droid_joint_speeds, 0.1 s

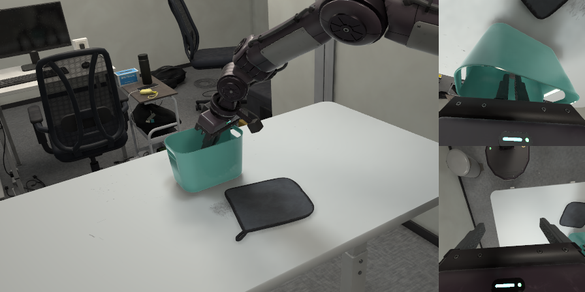R joints 147 9 -102 95 -84 55 173, 376 20 352, 0 0 -100, 0 100 0, 110. L joints -65 146 23 60 -31 18 151, 710 469 85, 45 18 -87, -38 93 0, 11. Torso joints 784. Camera -121 830 536, 81 -38 -45, -47 -88 -9

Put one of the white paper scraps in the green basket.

[0.00, 0.00, 0.00, 0.00, 0.00, 0.00, 0.00, 0.00, 0.00, 0.00, 0.00, 0.00, 0.00, 0.00, 0.00, 0.75, 0.000]
